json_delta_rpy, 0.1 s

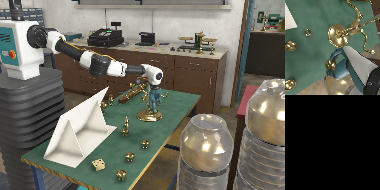R 261 -702 131, -36 -30 -88, 74 48 -47, 37, tips 16 18 124, 24 70 125, 6 71 125, -10 43 56, -22 42 51. Base. Camera -917 -1232 740, 83 42 -37, 45 -89 -1

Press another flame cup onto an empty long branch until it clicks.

{"arm": {"position": {"x": 15.5, "y": -2.8, "z": 9.6}, "rotation": {"roll": 0.8, "pitch": -2.7, "yaw": -5.7}, "grip": 0.24}}
